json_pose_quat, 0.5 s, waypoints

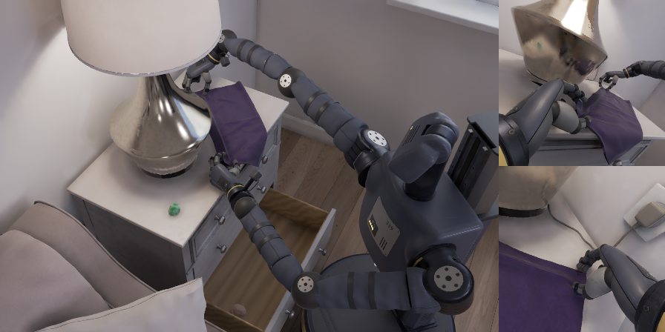R 450 -781 757, 7 13 -99, 99 -13 5, 29, tips 15 25 125, 24 69 125, 6 69 125, -10 41 64, -21 39 59. L 430 -427 767, -41 -84 -35, -80 52 -31, 29, tips 15 -25 124, 24 -69 125, 7 -69 125, -10 -41 64, -21 -39 60. Camera 692 661 2007, -19 -63 -75, -96 28 1
{"right": {"position": [0.450, -0.781, 0.757], "rotation": [0.027, -0.747, -0.660, -0.071], "gripper": 0.029, "thumb": [0.015, 0.025, 0.125], "index": [0.024, 0.069, 0.125], "middle": [0.006, 0.069, 0.125], "ring": [-0.010, 0.041, 0.064], "little": [-0.021, 0.039, 0.059]}, "left": {"position": [0.430, -0.427, 0.767], "rotation": [0.427, 0.313, -0.760, 0.378], "gripper": 0.029, "thumb": [0.015, -0.025, 0.124], "index": [0.024, -0.069, 0.125], "middle": [0.007, -0.069, 0.125], "ring": [-0.010, -0.041, 0.064], "little": [-0.021, -0.039, 0.060]}}

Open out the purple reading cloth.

{"right": {"position": [0.453, -0.782, 0.757], "rotation": [0.020, -0.747, -0.661, -0.075], "gripper": 0.028, "index": [0.023, 0.068, 0.125], "ring": [-0.010, 0.040, 0.066]}, "left": {"position": [0.439, -0.421, 0.768], "rotation": [0.428, 0.312, -0.759, 0.378], "thumb": [0.015, -0.024, 0.124], "ring": [-0.010, -0.040, 0.066], "little": [-0.021, -0.039, 0.062]}}
